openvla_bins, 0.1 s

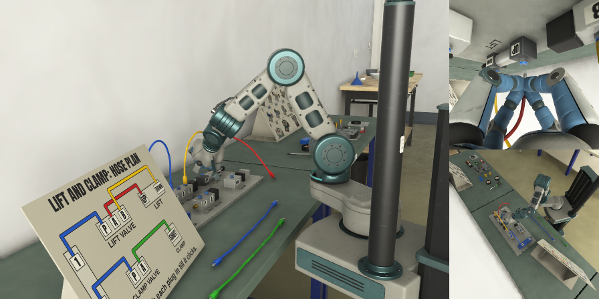R -76 49 1478, -22 40 89, -82 -57 6, 4, tips 0 -9 153, 8 0 152, 0 14 155, -13 0 155. Base. Camera 521, -3 -97 -26

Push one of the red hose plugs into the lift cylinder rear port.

128 130 129 130 128 127 0 128 128 128 128 128 128 128 128 128 128 128 128 128 128 128
